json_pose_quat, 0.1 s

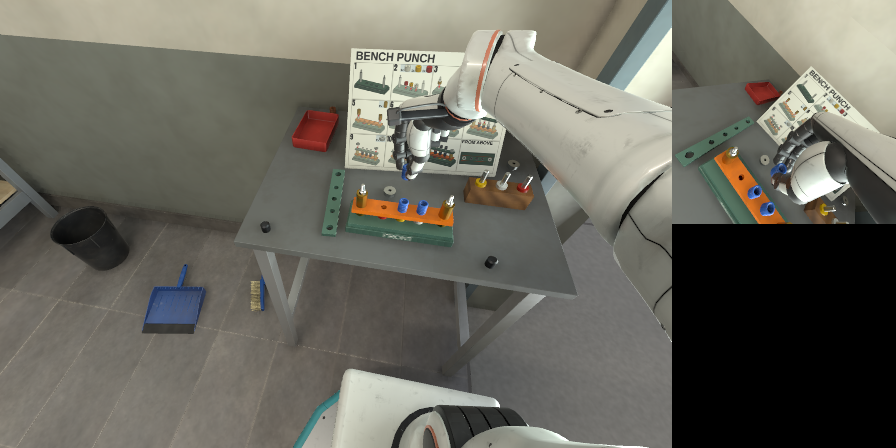R 538 117 165, 1 -2 -100, 94 34 0, 11, tips 21 51 176, 33 84 178, 9 83 178, -14 61 79, -31 60 73. Base. Camera 15 171 597, 62 12 -78, 19 -98 0
{"arm": {"position": [0.538, 0.117, 0.165], "rotation": [0.010, 0.575, 0.818, -0.005], "gripper": 0.011, "thumb": [0.021, 0.051, 0.176], "index": [0.033, 0.084, 0.178], "middle": [0.009, 0.083, 0.178], "ring": [-0.014, 0.061, 0.079], "little": [-0.031, 0.060, 0.073]}, "base": [0.000, 0.000, 0.000]}

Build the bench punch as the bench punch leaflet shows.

{"arm": {"position": [0.519, 0.147, 0.141], "rotation": [0.000, 0.545, 0.838, -0.002], "gripper": 0.000, "thumb": [0.023, 0.061, 0.174], "index": [0.033, 0.078, 0.176], "middle": [0.009, 0.080, 0.176], "ring": [-0.014, 0.062, 0.079], "little": [-0.030, 0.059, 0.073]}}
